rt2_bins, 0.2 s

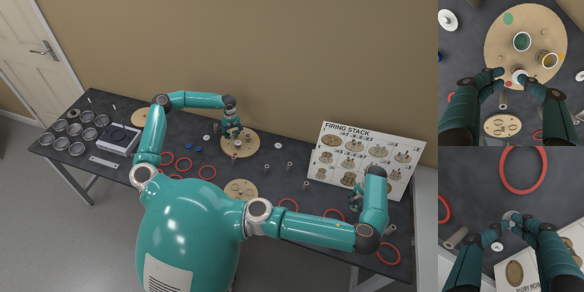R 384 -600 76, -2 -4 -100, 59 81 -5, 3, tips 0 -12 145, 12 8 146, -12 8 146. L 564 39 106, 4 -6 -100, 50 -86 7, 21, tips 0 20 145, 12 -19 147, -12 -19 147. Base. Camera -323 -292 1200, 57 26 -78, 37 -93 -5

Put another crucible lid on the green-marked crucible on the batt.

0 141 160 140 128 128 128 255 128 128 128 128 128 128 128 128 128 131 161 127 129 129 128 212 128 128 128 128 128 128 128 128 128 128 128 128
